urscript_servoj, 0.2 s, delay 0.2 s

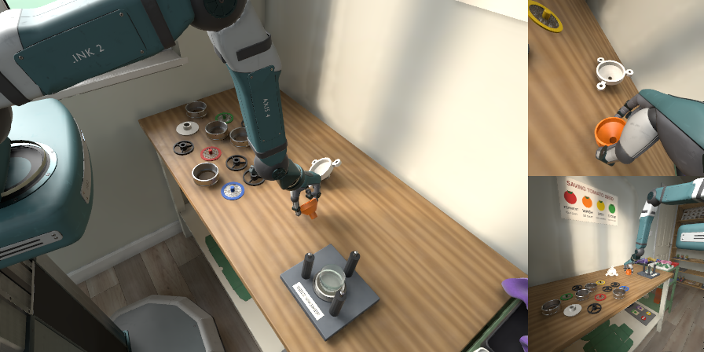R joints 1 68 103 -29 -21, 602 -10 50, 6 -21 -98, 97 26 0, 36, tips 15 9 124, 15 77 125, 6 43 65. Torso joints 823. Camera 259 -436 718, 30 62 -72, 90 -43 0
servoj([0.0228, 1.1856, 1.7891, -0.5099, -0.3585])
rq_move(159)
set_thumb([0.015, 0.009, 0.124])
set_index([0.015, 0.077, 0.125])
set_middle([0.006, 0.043, 0.065])
set_torso([0.823])

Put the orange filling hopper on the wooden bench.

servoj([0.0224, 1.2066, 1.7759, -0.5177, -0.3579])
rq_move(199)
set_thumb([0.016, 0.015, 0.124])
set_index([0.016, 0.072, 0.125])
